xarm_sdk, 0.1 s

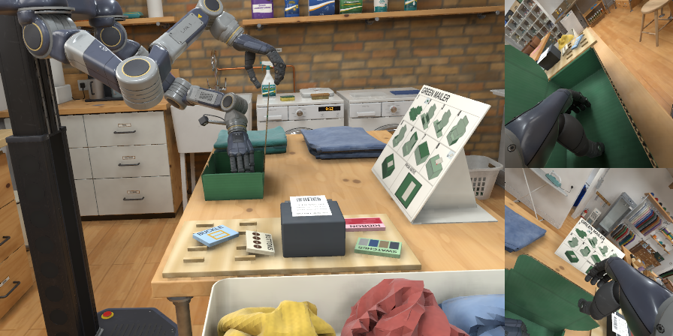R 604 -102 1169, 16 0 -99, 99 -1 16, 36, tips 15 22 124, 21 73 125, 4 74 125, -13 75 121, -27 77 109. L 498 -29 877, 1 -1 -100, -16 99 -1, 75, tips 16 -1 124, 22 -90 125, 4 -92 125, -12 -92 121, -28 -94 108. Base. Camera 627 -1327 1283, -6 96 -28, 100 5 -5
right.set_servo_cartesian([603.6, -101.6, 1169.1, 170.6, 0.1, 89.6])
right.set_gripper_position(322)
right.move_thumb(14.9, 22.0, 123.9)
right.move_index(20.9, 72.6, 125.0)
right.move_middle(4.1, 74.1, 124.9)
right.move_ring(-12.7, 75.2, 121.2)
right.move_little(-27.1, 76.9, 109.2)
left.set_servo_cartesian([498.0, -29.2, 876.5, -179.6, 0.4, -171.0])
left.set_gripper_position(661)
left.move_thumb(15.6, -1.2, 124.2)
left.move_index(21.5, -90.3, 125.4)
left.move_middle(4.3, -91.6, 124.7)
left.move_ring(-12.1, -92.2, 121.4)
left.move_little(-27.6, -93.8, 107.6)
base.move(0.0, 0.0, 0.0)

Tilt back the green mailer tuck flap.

right.set_servo_cartesian([607.0, -101.0, 1140.5, 170.2, 0.0, 89.6])
right.set_gripper_position(355)
right.move_thumb(14.6, 18.8, 124.3)
right.move_index(20.9, 73.8, 125.1)
right.move_middle(4.1, 74.6, 124.8)
right.move_ring(-12.8, 75.0, 121.2)
right.move_little(-27.0, 76.8, 109.2)
left.set_servo_cartesian([496.2, -26.2, 862.0, -180.6, 0.2, -171.2])
left.set_gripper_position(643)
left.move_thumb(14.7, -3.5, 125.0)
left.move_index(21.4, -90.9, 125.5)
left.move_middle(4.1, -91.3, 125.6)
left.move_ring(-12.3, -91.6, 121.8)
left.move_little(-27.3, -93.2, 108.0)
base.move(0.0, -0.1, 0.0)
